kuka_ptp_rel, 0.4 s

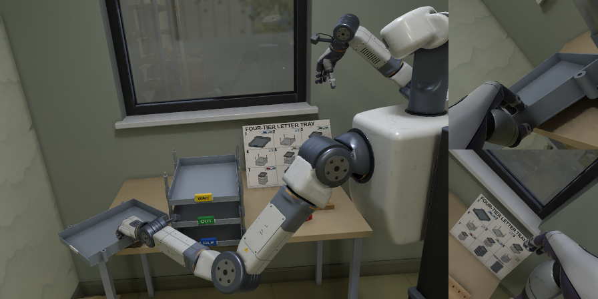R joints 95 12 -50 81 51 -112 50, 609 -46 503, 0 0 -100, 100 0 0, 96, tips 15 -12 123, 21 106 124, 4 106 125, -13 107 122, -28 104 102. L joints -4 39 31 72 38 -23 -3, 491 734 58, 42 28 -86, -71 -48 -51, 0, tips 15 -38 124, 22 -54 125, 5 -53 124, -13 -53 122, -28 -62 109. Torso joints 704. Base. Camera -579 564 761, 92 -16 -36, -20 -98 -8

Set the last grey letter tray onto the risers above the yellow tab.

R: PTP_REL {A1 0.00, A2 0.02, A3 0.01, A4 0.05, A5 0.01, A6 -0.02, A7 0.02}
L: PTP_REL {A1 0.10, A2 -0.05, A3 0.13, A4 0.24, A5 -0.25, A6 -0.30, A7 0.12}
L: GRIP(0.0)
L: SET_little({little_x 1.1, little_y 0.7, little_z 0.1})
